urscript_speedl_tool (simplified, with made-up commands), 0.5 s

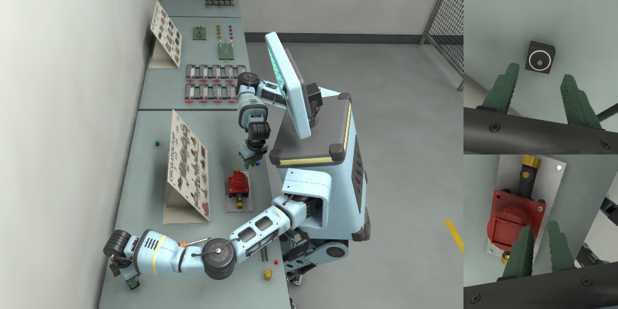R 124 1118 1069, -9 99 8, 84 3 54, 18. L -300 1196 591, 1 100 0, 61 -1 -79, 50. Base. Camera 1260, 3 70 71, 100 -4 0

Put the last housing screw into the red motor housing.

right: speedl(in_tool([0.170, 0.124, 0.061, -0.04, -0.08, 0.10]), a=5)
right: rq_move(212)
left: speedl(in_tool([0.000, 0.000, 0.000, 0.00, 0.00, 0.00]), a=5)
left: rq_move(140)
set_base([0.000, 0.000, 0.000])
